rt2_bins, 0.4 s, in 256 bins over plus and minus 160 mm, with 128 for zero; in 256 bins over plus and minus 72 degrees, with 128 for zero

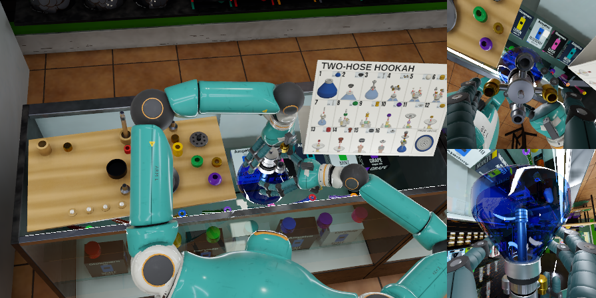R 408 32 86, 8 90 -42, -100 8 -2, 92, tips 0 -53 146, 12 63 147, -12 49 147. L 408 42 176, 1 0 -100, 73 -68 0, 126, tips 0 75 146, 12 -74 147, -12 -74 147. Base. Camera -257 95 1190, 54 6 -84, 22 -97 7

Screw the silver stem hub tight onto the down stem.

0 128 128 128 128 128 128 99 128 128 128 128 128 128 128 128 128 129 129 128 128 129 208 1 128 128 128 128 128 128 128 128 128 128 128 128
